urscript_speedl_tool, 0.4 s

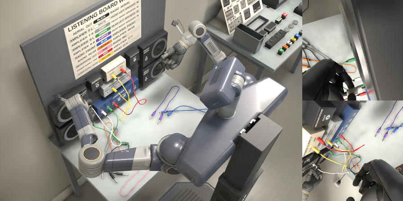R 58 1129 1099, -73 6 -68, -9 98 19, 12, tips 17 27 107, 17 66 108, 6 43 74, -10 40 66, -21 39 60. L -269 1305 991, 30 43 85, 23 -90 37, 1, tips 14 -35 106, 19 -56 108, 7 -46 63, -10 -43 56, -22 -42 51. Base. Camera 1571, 2 79 62, 100 -2 0

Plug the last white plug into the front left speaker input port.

speedl(in_tool([0.002, 0.001, 0.000, 0.00, 0.00, 0.00]), a=5) # right
rq_move(223) # right
set_thumb([0.000, 0.000, 0.000]) # right
set_index([0.000, 0.000, 0.000]) # right
set_middle([0.000, 0.000, 0.000]) # right
set_ring([0.000, 0.000, 0.000]) # right
set_little([0.000, 0.000, 0.000]) # right
speedl(in_tool([0.019, 0.002, 0.007, 0.00, 0.00, 0.00]), a=5) # left
rq_move(255) # left
set_thumb([0.001, -0.009, -0.006]) # left
set_index([0.003, 0.007, -0.007]) # left
set_middle([0.000, 0.000, 0.000]) # left
set_ring([0.000, 0.000, 0.000]) # left
set_little([0.000, 0.000, 0.000]) # left
set_base([-0.001, 0.000, 0.001])
